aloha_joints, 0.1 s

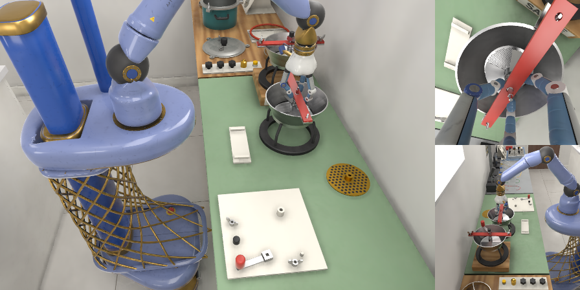R joints -18 35 -20 94 14 53 -3, 559 36 179, 2 1 -100, 100 -7 2, 43, tips 0 -13 147, 30 21 148, -28 25 147. Torso joints 595. Base. Camera 234 -757 755, 6 71 -70, 100 -9 -1
[-0.318, 0.607, -0.345, 1.636, 0.252, 0.924, -0.049, 0.30, 0.000, -0.013, 0.147, 0.030, 0.021, 0.148, -0.028, 0.025, 0.147, 0.595, 0.000, 0.000, 0.000]

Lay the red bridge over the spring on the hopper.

[-0.312, 0.611, -0.342, 1.635, 0.262, 0.919, -0.049, 0.20, 0.000, -0.002, 0.141, 0.029, 0.016, 0.146, -0.028, 0.015, 0.147, 0.595, 0.000, 0.000, 0.000]
